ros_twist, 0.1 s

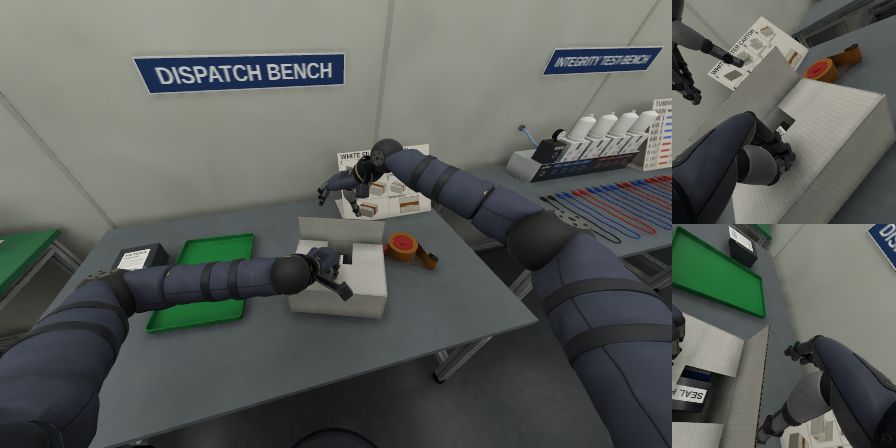R 659 63 1016, 18 2 -98, 28 96 7, 96, tips 15 -12 123, 21 105 124, 4 106 125, -12 106 121, -28 104 102. L 497 67 898, 17 -6 -98, -93 31 -18, 0, tips 14 -47 122, 22 -51 126, 4 -51 125, -12 -50 122, -28 -53 109. Base. Head 7 41. Camera 131 10 1413, 75 9 -66, 12 -99 0

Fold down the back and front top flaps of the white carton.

right_twist: {linear: {x: 0.108, y: 0.007, z: -0.123}, angular: {x: 0.05, y: -0.21, z: -0.39}}
right_gripper: {position: 0.096}
right_thumb: {thumb_x: 0.000, thumb_y: 0.000, thumb_z: 0.000}
right_index: {index_x: 0.000, index_y: 0.000, index_z: 0.000}
right_middle: {middle_x: 0.000, middle_y: 0.000, middle_z: 0.000}
right_ring: {ring_x: 0.000, ring_y: 0.000, ring_z: 0.000}
right_little: {little_x: 0.000, little_y: 0.000, little_z: 0.000}
left_twist: {linear: {x: 0.002, y: 0.003, z: 0.002}, angular: {x: 0.00, y: 0.00, z: 0.00}}
left_gripper: {position: 0.000}
left_thumb: {thumb_x: 0.000, thumb_y: 0.000, thumb_z: 0.000}
left_index: {index_x: 0.000, index_y: 0.000, index_z: 0.000}
left_middle: {middle_x: 0.000, middle_y: 0.000, middle_z: 0.000}
left_ring: {ring_x: 0.000, ring_y: 0.000, ring_z: 0.000}
left_little: {little_x: 0.000, little_y: 0.000, little_z: 0.000}
cmd_vel: {linear: {x: 0.000, y: 0.000}, angular: {z: 0.00}}
head: {pan: 0.00, tilt: 0.00}
